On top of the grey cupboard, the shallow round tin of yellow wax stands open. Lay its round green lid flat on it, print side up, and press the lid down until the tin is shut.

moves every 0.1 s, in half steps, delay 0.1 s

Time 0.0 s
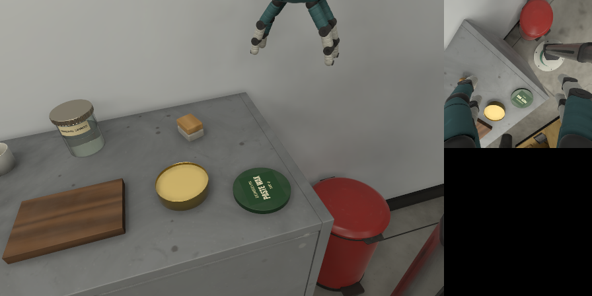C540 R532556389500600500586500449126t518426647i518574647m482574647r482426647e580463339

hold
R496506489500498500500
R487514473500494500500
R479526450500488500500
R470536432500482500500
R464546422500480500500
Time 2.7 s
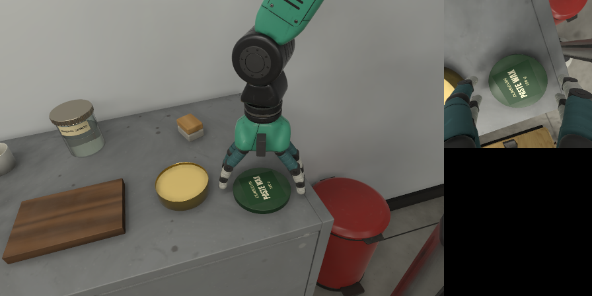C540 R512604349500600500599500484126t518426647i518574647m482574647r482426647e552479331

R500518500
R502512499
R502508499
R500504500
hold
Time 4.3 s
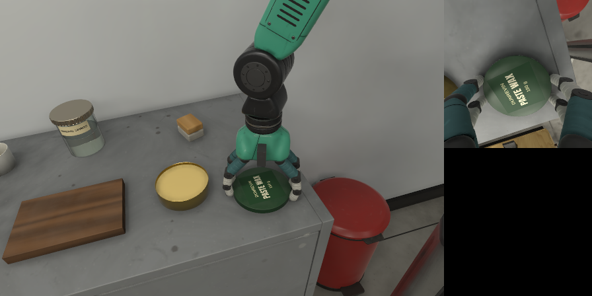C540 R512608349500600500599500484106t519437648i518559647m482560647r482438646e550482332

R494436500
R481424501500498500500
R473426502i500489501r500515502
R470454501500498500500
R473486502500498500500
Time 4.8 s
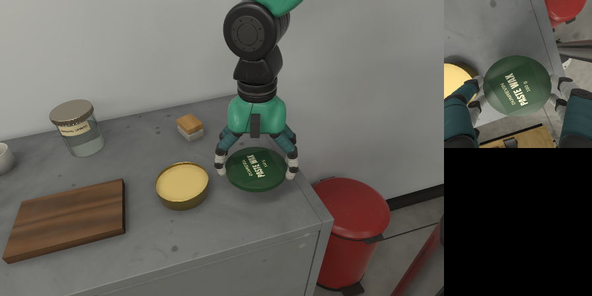C540 R509592349500600500599500485106t519437648i518559647m482561647r482438647e556474328

R481502501
hold
hold
hold
R479500502500498500500
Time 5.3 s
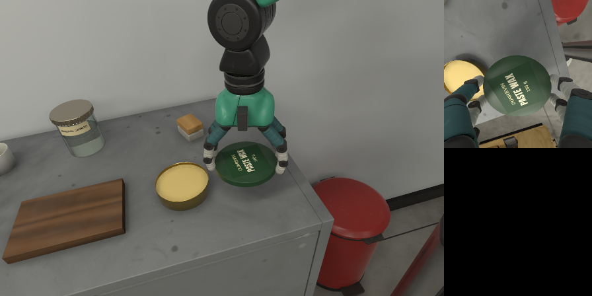C540 R505590350500600500599500486106t519437648i518559647m482561647r482438647e555475328

R456500504500496500500
R431502505500494500500
R415504507500494500500
R407510508500494500500
R407518510
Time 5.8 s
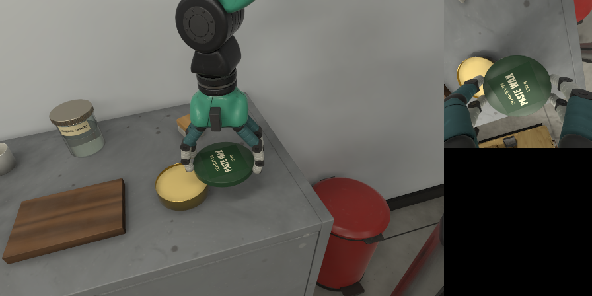C540 R493590351500600500599500489106t519437648i518559647m482560647r482438647e548481328

R420526509500496500500
R435530508501496502500
R456530504
R478526500
R495522498
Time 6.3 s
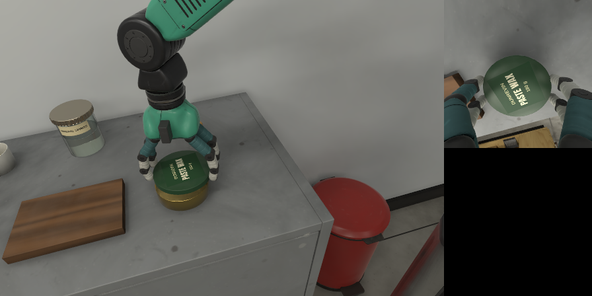C540 R474597352500600500600500493106t519437648i518559647m482560647r482438647e536498330

R499518498
R500516500
R502516499
R502514499
R500512500t500504501i500493501m500491502r500511502
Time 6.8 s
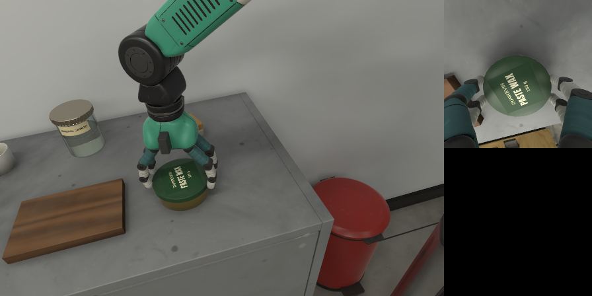C540 R473602352500600500600500492106t519437648i518559647m482560647r482438647e535501330

Rt500501501i500498501m500497501r500504501
Rt500499500i500501500m500501500r500499500
Rt500497500i500503500m500503500r500497500
Rt500495499i500504500m500505500r500495500
Rt500492499i500510500m500509500r500492500
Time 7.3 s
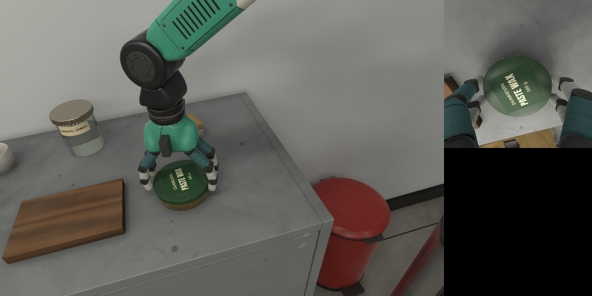C540 R473603352500600500600500492110t519436648i518562647m482563647r482436646e535502330

Rt500495499i500508500m500507500r500495500
Rm500503500
hold
hold
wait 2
R500480500
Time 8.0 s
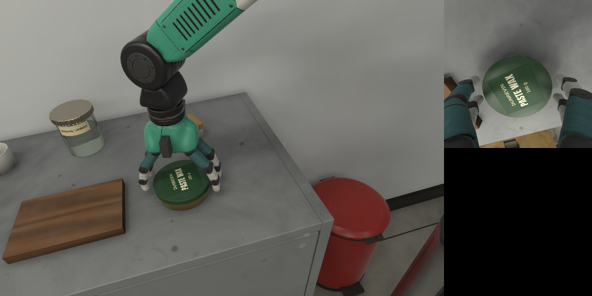C540 R473603352500600500600500492126t519429647i518571647m482570647r482429646e535502330

R500462500
R500466500
R499482498
hold
hold
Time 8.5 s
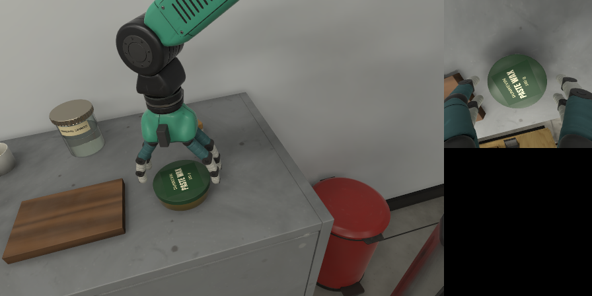C540 R473597352500600500600501492126t519429647i518571647m482570647r482429646e536499329

hold
Rt500512500i500489500m500489500r500513500
hold
Rt500510500i500490500m500489500r500512500
Rt500506499i500490499m500490499r500511499
Rt500505500i500490500m500489500r500512500
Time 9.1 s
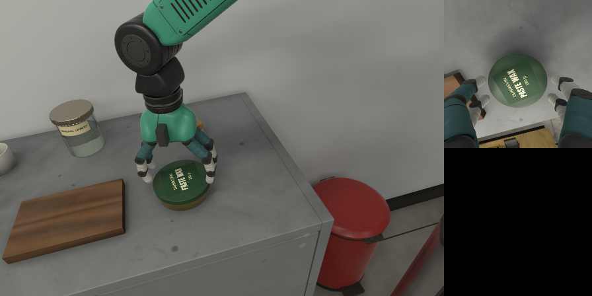C540 R473597352500600500600500492104t519441647i518560647m482559647r482442647e536499329

Rt500505500i500490500m500489500r500511501
Rt500506500i500490500m500495500r500506501
Rt500508500i500496500m500495500r500504500
Rt500508500i500496500
Ri500487499m500486499r500514499
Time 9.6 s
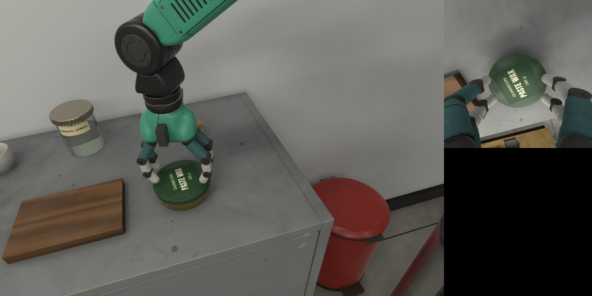C540 R473597352500600500600500492081t519450647i518546647m482547647r482455647e536499329

Rt500501500i500498500m500498500r500501500
Rt499500500i500497500m500497500r500502500
R498504501t500501500i500505500m500505500r500494500
R498512501r500496500
R499518498
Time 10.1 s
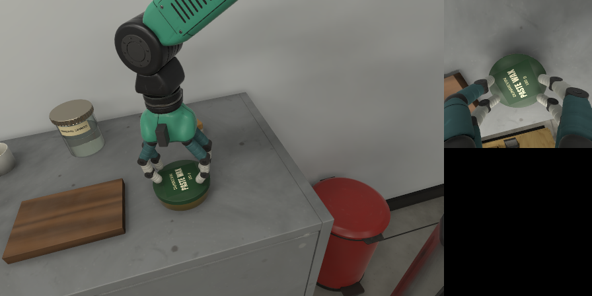C540 R473597352500600500600500492071t518454647i518541647m482541647r482459647e536499329

R499520498
R500518500
R500524500
R500530500r500499500
R500536500
